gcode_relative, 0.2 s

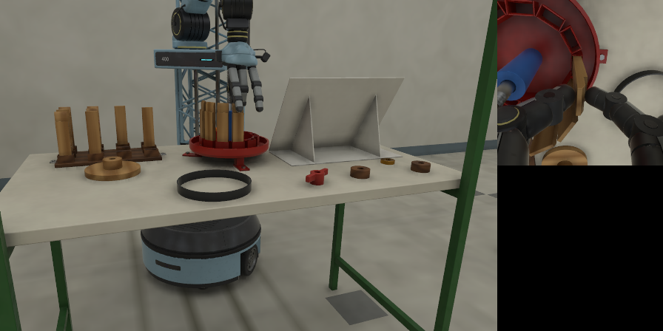R 536 469 928, 5 4 -100, 71 70 7, 9, tips 0 -17 176, 30 98 175, 0 15 178, -30 103 173. Base. Camera 1555 971 1063, -87 -40 -28, -42 91 2

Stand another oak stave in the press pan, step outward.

G91 G1 X1.5 Y-2.9 Z15.6 A0.0 B0.0 C0.0 S21.9
M100 (thumb) 0.0 -1.4 0.1
M100 (index) 0.0 12.0 -7.8
M100 (middle) 0.0 2.1 0.0
M100 (ring) 0.0 7.0 -4.5
